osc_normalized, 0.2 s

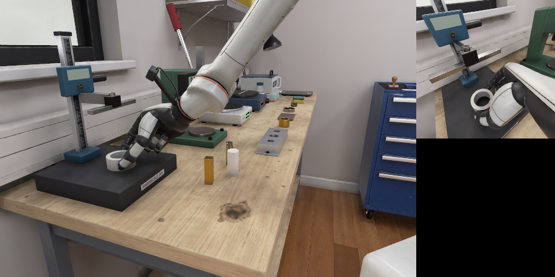R 467 -572 971, 68 -5 -73, -7 -100 0, 42, tips 21 22 176, 21 107 178, 9 64 89, -14 61 79, -31 60 72. Camera 512 115 1224, -36 -88 -31, -93 38 -2

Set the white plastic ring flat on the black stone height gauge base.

[0.000, 0.000, 0.000, 0.000, 0.000, 0.000, 0.58, -0.001, -0.087, 0.008, -0.012, 0.088, 0.010, 0.000, 0.000, 0.000, 0.000, 0.000, 0.000, 0.000, 0.000, 0.000]
